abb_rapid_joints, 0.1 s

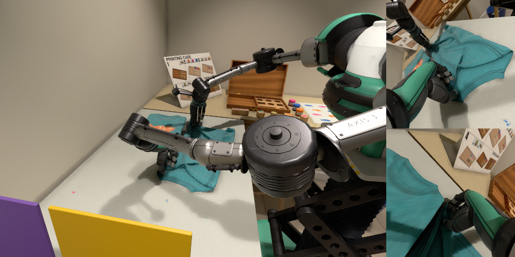R joints 76 43 -89 86 46 -93 123, 548 -285 17, -1 5 -100, 26 -96 -5, 30, tips 16 24 124, 21 70 125, 4 69 125, -13 64 121, -27 66 109. L joints 70 21 -70 50 105 -76 -88, 557 74 17, -1 -5 -100, 27 96 -5, 26, tips 15 -27 124, 21 -68 125, 4 -68 125, -13 -68 122, -28 -70 109. Torso joints 235. Base. Camera 382 564 438, 17 -87 -47, -98 -22 5
T_ROB_R: MoveAbsJ [76.4,43.4,-89.4,86.3,45.9,-93.0,122.8], vmax, fine, tool0;
T_ROB_R: g_MoveTo 30.3;
T_ROB_R: Set_thumb [15.7,24.1,124.5];
T_ROB_R: Set_index [20.8,69.5,125.0];
T_ROB_R: Set_middle [4.2,69.2,125.1];
T_ROB_R: Set_ring [-12.5,64.4,121.3];
T_ROB_R: Set_little [-27.0,66.5,109.5];
T_ROB_L: MoveAbsJ [70.2,21.1,-69.7,50.2,104.8,-76.0,-87.8], vmax, fine, tool0;
T_ROB_L: g_MoveTo 26.5;
T_ROB_L: Set_thumb [14.9,-26.8,124.0];
T_ROB_L: Set_index [20.8,-68.3,125.4];
T_ROB_L: Set_middle [3.8,-68.3,125.2];
T_ROB_L: Set_ring [-12.7,-68.0,121.9];
T_ROB_L: Set_little [-27.5,-69.7,109.4];
Set_torso [235.1];
Set_base [0.0,0.0,0.0];

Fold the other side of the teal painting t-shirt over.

T_ROB_R: MoveAbsJ [76.3,43.2,-89.5,86.0,45.9,-92.8,122.6], vmax, fine, tool0;
T_ROB_R: g_MoveTo 30.6;
T_ROB_R: Set_thumb [15.5,23.7,124.6];
T_ROB_R: Set_index [20.8,69.2,125.1];
T_ROB_R: Set_middle [4.2,69.1,125.2];
T_ROB_R: Set_ring [-12.5,63.4,121.3];
T_ROB_R: Set_little [-27.1,66.4,109.5];
T_ROB_L: MoveAbsJ [68.9,24.2,-69.2,53.3,104.6,-74.9,-85.8], vmax, fine, tool0;
T_ROB_L: g_MoveTo 27.1;
T_ROB_L: Set_thumb [15.4,-25.0,124.3];
T_ROB_L: Set_index [20.9,-67.3,125.3];
T_ROB_L: Set_middle [3.3,-67.1,125.2];
T_ROB_L: Set_little [-27.5,-69.8,109.4];
Set_base [0.1,0.0,0.0];
